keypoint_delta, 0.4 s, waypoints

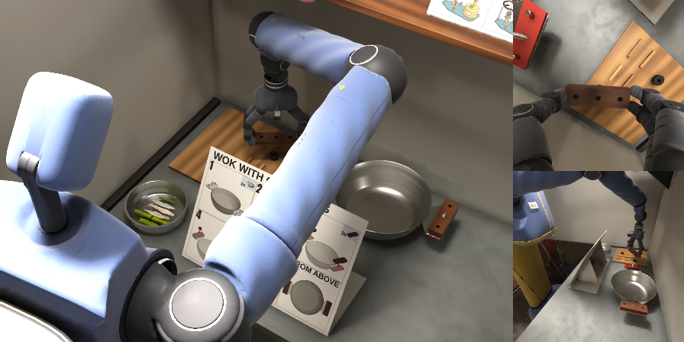R 30 1428 1464, 0 100 0, -100 0 3, 106, tips 0 -65 177, 15 63 178, -15 63 178. Base. Camera 1549, -1 73 68, 100 1 0

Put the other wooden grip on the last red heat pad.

R541483466472500553525499447t500508500i500494500m500494500 B500500500
